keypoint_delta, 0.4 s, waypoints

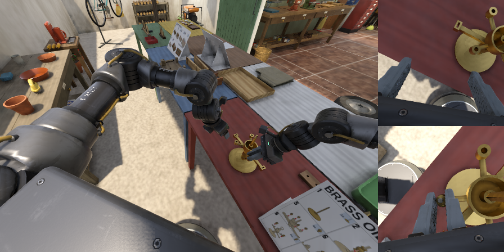R 267 542 302, -48 87 12, 25 1 97, 14. L 135 486 403, 38 87 30, 62 0 -79, 84. Base. Camera 699, 0 75 66, 100 0 0

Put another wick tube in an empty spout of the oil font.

R500501499494499479506499525 L500500499500500501500499502 B500500500
